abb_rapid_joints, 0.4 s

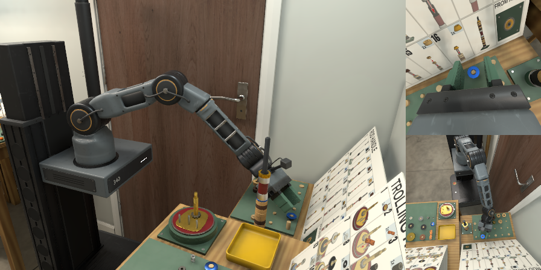R joints -10 63 73 -103 27 -55, 751 38 59, 77 -32 -56, -38 -92 0, 41. Torso joints 430. Base. Camera 761 -742 567, -33 87 -37, 93 36 1
MoveAbsJ [-10.2,62.6,72.9,-103.2,27.4,-55.5], vmax, fine, tool0;
g_MoveTo 41.3;
Set_torso [430.0];
Set_base [0.0,0.0,0.0];

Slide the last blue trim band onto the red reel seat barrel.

MoveAbsJ [-10.4,64.7,69.9,-101.3,27.4,-57.4], vmax, fine, tool0;
